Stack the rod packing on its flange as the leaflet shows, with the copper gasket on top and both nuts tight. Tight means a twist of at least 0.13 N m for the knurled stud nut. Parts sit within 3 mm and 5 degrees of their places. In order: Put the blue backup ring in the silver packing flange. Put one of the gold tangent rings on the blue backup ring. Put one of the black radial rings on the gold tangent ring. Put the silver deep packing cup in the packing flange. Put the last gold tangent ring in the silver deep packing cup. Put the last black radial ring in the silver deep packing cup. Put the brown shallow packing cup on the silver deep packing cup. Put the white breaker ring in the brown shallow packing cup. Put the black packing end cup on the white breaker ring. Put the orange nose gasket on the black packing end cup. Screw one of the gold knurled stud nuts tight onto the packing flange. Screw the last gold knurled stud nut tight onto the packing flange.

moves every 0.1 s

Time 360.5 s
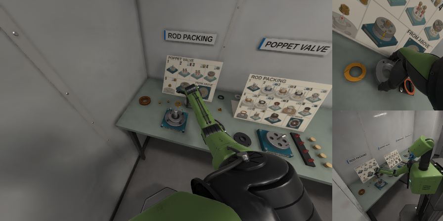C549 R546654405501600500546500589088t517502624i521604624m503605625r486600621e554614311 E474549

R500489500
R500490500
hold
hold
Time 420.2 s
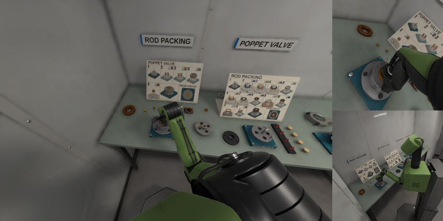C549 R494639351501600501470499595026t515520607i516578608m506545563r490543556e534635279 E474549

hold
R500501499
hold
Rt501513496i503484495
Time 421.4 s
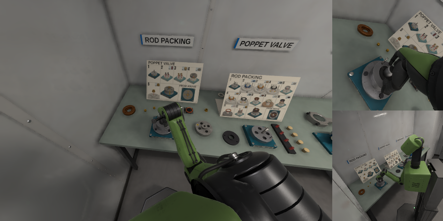C549 R495639351501600501470499595034t514514610i515581614m506544565r490542557e534635278 E474549

R500494500m500500506r500499505
R500488500500501500500m500500505r500499505
R500478501m500499505r500499505
R499471501500502501500i500501500
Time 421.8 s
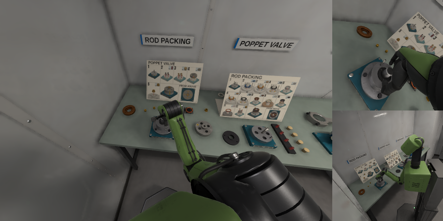C549 R494635351501600501471499596035t515512612i515581613m506544573r490540564e533634281 E474549

R499473501
R500481500499501500500t501499500
R501490499
hold
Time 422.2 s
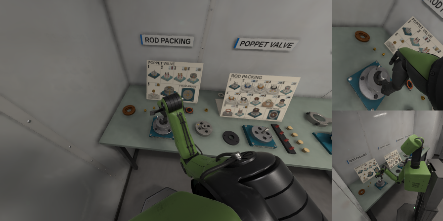C549 R494626351501600501472499596036t515512612i515582613m506543574r490541566e530632287 E474549

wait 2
Rt500499501i500502501m500500501
Rt501490506i500514503m499504513r500500506
Rt501474507i502527501m498527535r498509529
Rt500461498i505539495m498565537r497547548
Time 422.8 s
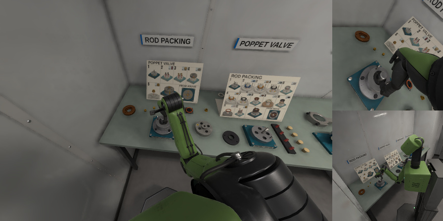C549 R495626351501600501472500596058t516500618i515597616m505549592r490541576e530632287 E474549

Rt499464489i506533491m499578518r496581533
Rt498479488m500555499r498573510
Rt499492493r502544490
Rt500497497m500509496r502518491
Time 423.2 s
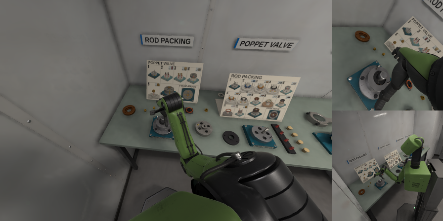C549 R495626351501600501472500596096t515465608i521629607m504625610r486623609e530632287 E474549

Rr501508495
B503500505
Rt500500499 B512500518
R499500501 B524501538
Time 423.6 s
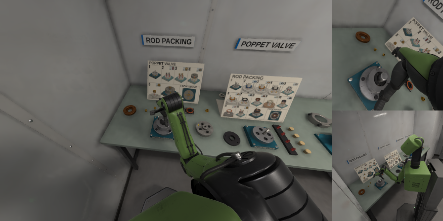C549 R494626351500600501472499596096t515463606i521630607m504630609r487631604e529632288 E474549

R497501503 B534502555
R496502504 B539502563
B539502560
B533502552
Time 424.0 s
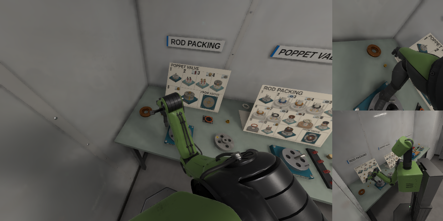C549 R494626351501600500472500596096t515464606i521630607m504630608r487631604e530631287 E474549

B522501536
hold
R503499497
R503498497
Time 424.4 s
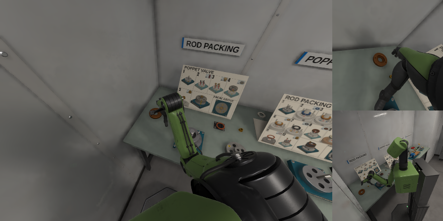C549 R495626351501600500472500596096t515464606i521630607m504630608r487631604e530632287 E474549

hold
hold
hold
hold
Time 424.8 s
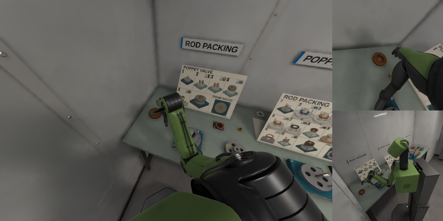C549 R495626351501600501472500596096t515464606i521630607m504630608r487631604e530632287 E474549

hold
hold
hold
R496499508t500504504i500495504m500495504r500495505
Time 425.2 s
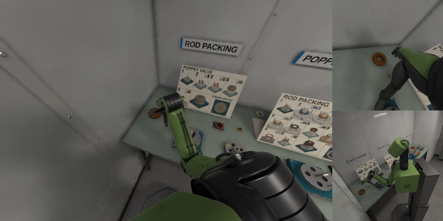C549 R494626351501600501472500596096t515464606i521630607m504630608r487631604e530632287 E474549

R492499517501499500500t500512510i500488510m500488510r500488510
R484506533501498500500r500487510
R477517545500497500500t500509507i500489509m500489509r500488508
R472527551500497500500t500506504i500495504m500495504r500494504
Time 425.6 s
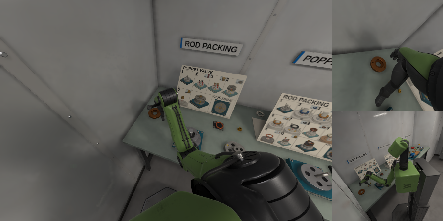C549 R488629363501600501470499595096t515475616i521618617m504618619r487617615e526628293 E474549

R472533548500497500500i500495503m500496502r500497502
R477536539501497501500t500503501r500499501
R483535529501497500500t500500499i500494502m500496501
R489528517t500494497i500499500m500499500
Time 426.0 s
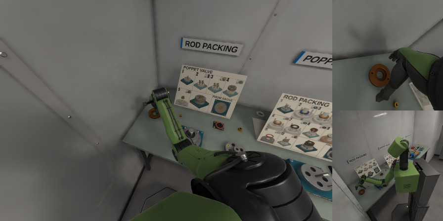C549 R479643379501600500466500594096t515480618i521612620m504613621r488614618e521624298 E474549

R494519508t500501501m500501500
R498509503t500510504i500496502m500498501
Rt500502501i500501500m500501500
R501500500501500500500t500503500i500499500m500498500
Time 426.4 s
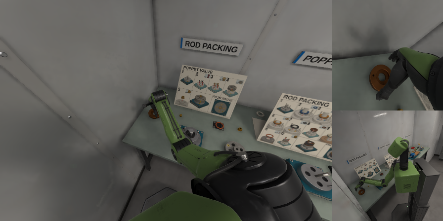C549 R477648382501600500465500594096t515483620i521610621m504612622r488614618e520624298 E474549

Rt500497499i500503499m500501500
R500501500i500502499m500501500
R500505500
R501510500
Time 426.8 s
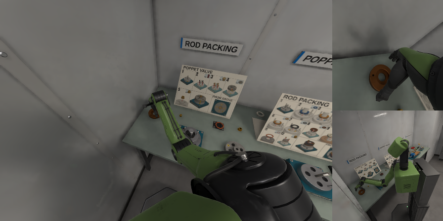C549 R478648382501600501465499594096t515481619i521612620m504613622r488614618e520624298 E474549

R501515499
R501518500
R500517500
R500515500
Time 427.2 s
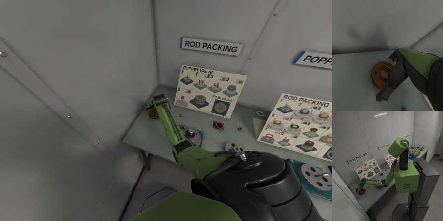C549 R478654382501600501465499594096t515481619i521613620m504613622r488614618e521626296 E474549

R499510499
R499507499
hold
hold
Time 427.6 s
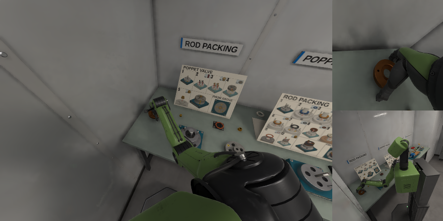C549 R478658381501600501465499594096t515481619i521613620m504613622r488614618e521626296 E474549

hold
R501499499t500505503i500496503m500495503r500494503
R502498498
R501498498t500506503i500494503m500495503r500495503
Rt500506502i500493503m500494501r500495502
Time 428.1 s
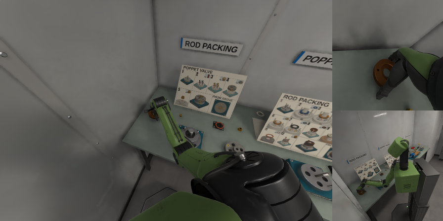C549 R478658381501600501465499594096t515485622i521609623m504608625r488608621e522626295 E474549

Rt500505502i500494502m500494501r500495501
R500500500i500501500m500499500r500495500
Rt500502501i500501499m500501500r500496500
Rt500502501r500495500
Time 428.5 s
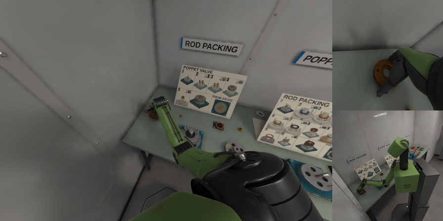C549 R478658381501600501465499594096t515490624i521607624m504606625r488602622e522626295 E474549

Rt500505501r500495500
Rt500505500i500501499r500501500
Rt500505500i500502499r500501500
Rt500504500
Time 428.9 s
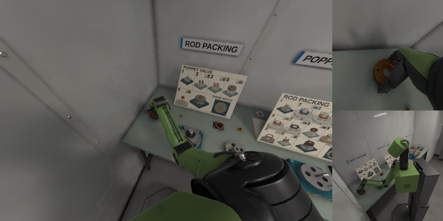C549 R478658381501600501465499594096t515497624i521608622m504607625r487602621e522626295 E474549

Rt500505500i500503499
hold
Ri500499500m500499500r500501500
Rt500517501i499491503m500494501
Rt501530500i499484504m500490501r500501500
Rt501536498i499483504m500488501r500499501
Rm500496501r500496500
